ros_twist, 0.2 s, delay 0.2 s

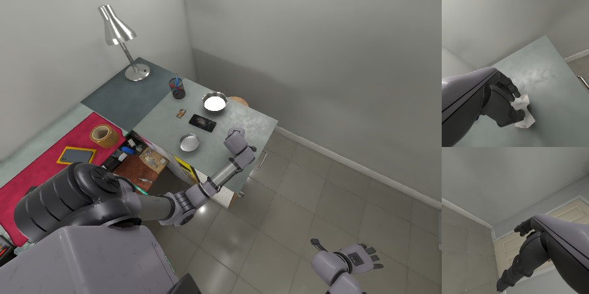R 535 -365 218, 26 -49 -83, 89 -21 40, 96, tips 15 -12 123, 26 105 124, 5 106 125, -16 106 122, -40 102 103. L 516 291 231, 1 1 -100, -78 -63 -2, 26, tips 15 -26 124, 22 -67 125, 5 -67 125, -11 -40 66, -27 -38 59. Base. Camera 199 48 967, 28 34 -90, 78 -63 0

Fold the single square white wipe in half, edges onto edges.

right_twist: {linear: {x: 0.000, y: 0.000, z: 0.000}, angular: {x: 0.00, y: 0.00, z: 0.00}}
right_gripper: {position: 0.096}
right_thumb: {thumb_x: 0.000, thumb_y: 0.000, thumb_z: 0.000}
right_index: {index_x: 0.000, index_y: 0.000, index_z: 0.000}
right_middle: {middle_x: 0.000, middle_y: 0.000, middle_z: 0.000}
right_ring: {ring_x: 0.000, ring_y: 0.000, ring_z: 0.000}
right_little: {little_x: 0.000, little_y: 0.000, little_z: 0.000}
left_twist: {linear: {x: -0.002, y: -0.001, z: -0.020}, angular: {x: 0.00, y: 0.00, z: 0.00}}
left_gripper: {position: 0.016}
left_thumb: {thumb_x: 0.005, thumb_y: -0.046, thumb_z: -0.012}
left_index: {index_x: 0.000, index_y: 0.019, index_z: -0.008}
left_middle: {middle_x: 0.000, middle_y: 0.019, middle_z: -0.008}
left_ring: {ring_x: 0.000, ring_y: -0.004, ring_z: -0.012}
left_little: {little_x: 0.000, little_y: 0.000, little_z: -0.010}
cmd_vel: {linear: {x: 0.000, y: 0.000}, angular: {z: 0.00}}
